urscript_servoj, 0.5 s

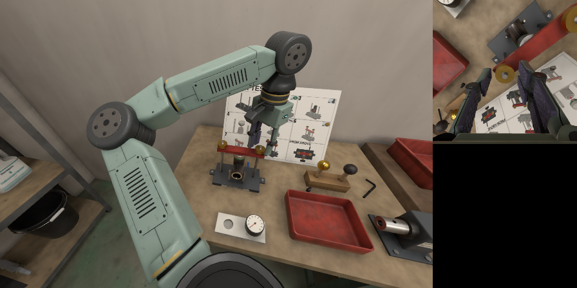R joints -54 109 61 112 60 108 153, 604 -48 177, 0 0 -100, 66 75 0, 43. Torso joints 608. Base. Head 11 41. Camera 238 17 485, 74 15 -66, 20 -98 0
servoj([-0.9396, 1.8972, 1.0681, 1.9610, 1.0548, 1.8803, 2.6698])
rq_move(164)
set_torso([0.608])
set_base([0.000, 0.000, 0.0000])
set_head([0.1996, 0.7213])

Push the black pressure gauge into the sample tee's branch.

servoj([-0.9812, 1.9995, 1.0906, 1.9235, 0.9825, 1.8293, 2.3402])
